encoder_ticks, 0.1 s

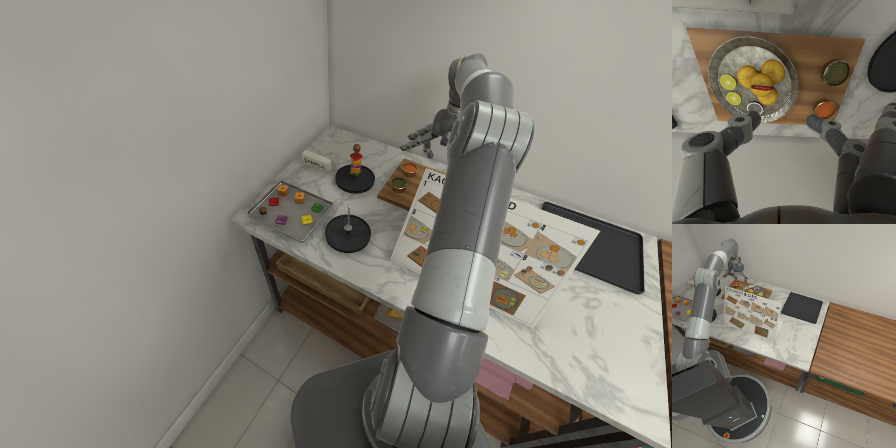R joints 37 55 9 52 -32 79 -94, 690 -424 188, 8 -9 -99, 74 68 0, 62, tips 0 -44 176, 30 125 157, 0 41 178, -30 124 158. Torso joints 804. Base. Camera 14 135 828, 61 -18 -77, -28 -96 0
2472,2677,2148,2637,1683,2947,976,62,0,-44,176,30,125,157,0,41,178,-30,124,158,804,0,0,2048

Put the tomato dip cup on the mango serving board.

done
